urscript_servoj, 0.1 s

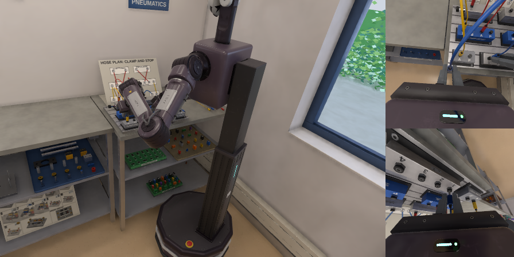R joints 14 20 -65 114 10 -75 33, 406 67 921, 52 24 -82, -43 90 0, 13. L joints -25 53 13 136 -61 -37 82, 405 250 981, 54 -20 -82, -34 -94 1, 11. Torso joints 815. Base. Camera -458 1032 1612, 43 -75 -51, -82 -56 14
servoj([0.2447, 0.3407, -1.1276, 1.9813, 0.1803, -1.3104, 0.5837]) # right
rq_move(226) # right
servoj([-0.4352, 0.9324, 0.2262, 2.3654, -1.0680, -0.6417, 1.4341]) # left
rq_move(229) # left
set_torso([0.815])
set_base([0.000, 0.000, 0.0000])

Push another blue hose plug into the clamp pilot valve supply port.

servoj([0.2420, 0.3448, -1.1285, 1.9781, 0.1813, -1.3021, 0.5845]) # right
rq_move(255) # right
servoj([-0.4340, 0.9328, 0.2251, 2.3652, -1.0686, -0.6420, 1.4352]) # left
rq_move(255) # left
set_base([0.000, 0.000, 0.0003])
